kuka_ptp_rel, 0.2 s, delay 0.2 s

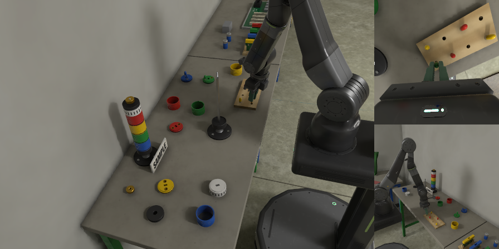R joints 22 40 119 -1 12 1, 371 -198 49, 16 -7 -99, -38 -93 0, 11. Torso joints 520. Base. Camera 200 856 911, 31 -66 -69, -94 -34 -10

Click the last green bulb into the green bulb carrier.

PTP_REL {A1 1.13, A2 -0.50, A3 -6.32, A4 0.71, A5 6.81, A6 -1.80}
GRIP(0.0)
